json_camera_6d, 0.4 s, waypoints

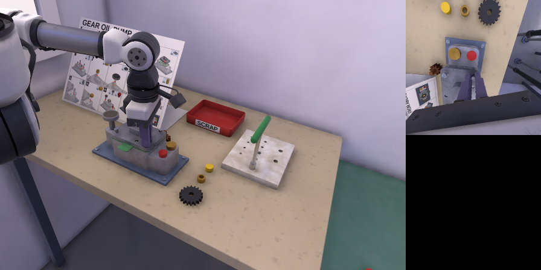R -140 12 685, -7 81 58, -14 57 -81, 9. Base. Camera 517, 7 -81 -58
{"arm": {"position": [-0.140, 0.012, 0.685], "rotation": [0.988, 0.138, -0.071, -0.138, 0.569, -0.811], "gripper": 0.009}, "base": [0.000, 0.000, 0.000]}

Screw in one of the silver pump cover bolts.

{"arm": {"position": [-0.142, 0.012, 0.685], "rotation": [0.511, 0.530, -0.676, -0.856, 0.246, -0.454], "gripper": 0.008}, "base": [0.000, 0.000, 0.001]}
